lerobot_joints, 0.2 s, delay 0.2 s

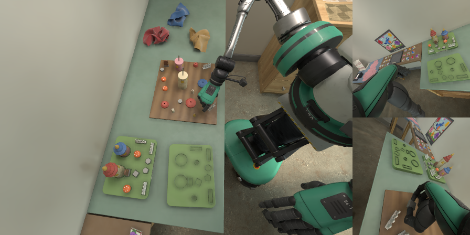R joints 17 109 -26 140 -110 28 -152, 390 -249 76, -1 -1 -100, 86 51 -1, 8, tips 18 31 107, 18 62 108, 6 45 63, -10 43 56, -22 42 51. L joints 100 47 -45 123 75 -115 62, 439 153 361, 0 0 -100, -100 0 0, 96, tips 15 12 123, 21 -106 124, 4 -106 125, -13 -107 122, -28 -104 102. Torso joints 185. Base. Camera 655 30 797, -12 -37 -92, -92 39 -3
{"right_j1.pos": 16.8, "right_j2.pos": 109.4, "right_j3.pos": -25.6, "right_j4.pos": 140.2, "right_j5.pos": -110.4, "right_j6.pos": 28.4, "right_j7.pos": -152.2, "right_grip.pos": 8, "right_thumb_x.pos": 17.9, "right_thumb_y.pos": 30.6, "right_thumb_z.pos": 106.5, "right_index_x.pos": 17.9, "right_index_y.pos": 61.8, "right_index_z.pos": 108.1, "right_middle_x.pos": 6.5, "right_middle_y.pos": 45.0, "right_middle_z.pos": 62.6, "right_ring_x.pos": -10.1, "right_ring_y.pos": 42.5, "right_ring_z.pos": 55.9, "right_little_x.pos": -21.8, "right_little_y.pos": 41.8, "right_little_z.pos": 50.8, "left_j1.pos": 99.8, "left_j2.pos": 47.1, "left_j3.pos": -45.1, "left_j4.pos": 123.0, "left_j5.pos": 75.1, "left_j6.pos": -115.0, "left_j7.pos": 62.4, "left_grip.pos": 100, "left_thumb_x.pos": 15.1, "left_thumb_y.pos": 12.0, "left_thumb_z.pos": 123.1, "left_index_x.pos": 21.1, "left_index_y.pos": -105.7, "left_index_z.pos": 124.2, "left_middle_x.pos": 4.0, "left_middle_y.pos": -106.2, "left_middle_z.pos": 125.3, "left_ring_x.pos": -12.5, "left_ring_y.pos": -106.9, "left_ring_z.pos": 121.5, "left_little_x.pos": -28.1, "left_little_y.pos": -104.4, "left_little_z.pos": 102.2, "t1.pos": 185.4, "forward.pos": 0.0, "left.pos": 0.0, "turn_left.pos": 0.0}

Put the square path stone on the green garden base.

{"right_j1.pos": 21.8, "right_j2.pos": 75.1, "right_j3.pos": -20.6, "right_j4.pos": 137.5, "right_j5.pos": -119.1, "right_j6.pos": 59.7, "right_j7.pos": -159.4, "right_grip.pos": 0, "right_thumb_x.pos": 17.7, "right_thumb_y.pos": 34.5, "right_thumb_z.pos": 104.4, "right_index_x.pos": 19.2, "right_index_y.pos": 54.6, "right_index_z.pos": 104.7, "right_middle_x.pos": 6.5, "right_middle_y.pos": 45.0, "right_middle_z.pos": 62.6, "right_ring_x.pos": -10.6, "right_ring_y.pos": 42.0, "right_ring_z.pos": 56.4, "right_little_x.pos": -21.1, "right_little_y.pos": 41.0, "right_little_z.pos": 51.4, "left_j1.pos": 99.6, "left_j2.pos": 47.3, "left_j3.pos": -45.2, "left_j4.pos": 123.1, "left_j5.pos": 75.1, "left_j6.pos": -114.7, "left_j7.pos": 62.3, "left_grip.pos": 100, "left_thumb_x.pos": 15.1, "left_thumb_y.pos": 12.0, "left_thumb_z.pos": 123.1, "left_index_x.pos": 21.1, "left_index_y.pos": -105.7, "left_index_z.pos": 124.2, "left_middle_x.pos": 4.0, "left_middle_y.pos": -106.2, "left_middle_z.pos": 125.3, "left_ring_x.pos": -12.5, "left_ring_y.pos": -106.9, "left_ring_z.pos": 121.5, "left_little_x.pos": -28.1, "left_little_y.pos": -104.4, "left_little_z.pos": 102.2, "t1.pos": 186.2, "forward.pos": 0.1, "left.pos": 0.1, "turn_left.pos": 0.0}
